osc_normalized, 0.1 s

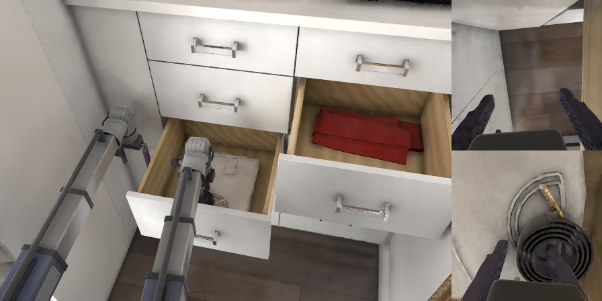R 712 -102 551, 0 0 -100, -100 9 0, 46. L 793 170 551, 0 0 -100, 0 -100 0, 80. Camera -39 -404 1735, 62 18 -77, 23 -97 -4

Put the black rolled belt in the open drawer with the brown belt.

[0.000, 0.000, 0.000, 0.000, 0.000, 0.000, 0.84, 0.000, 0.000, 0.000, 0.000, 0.000, 0.000, -1.00]
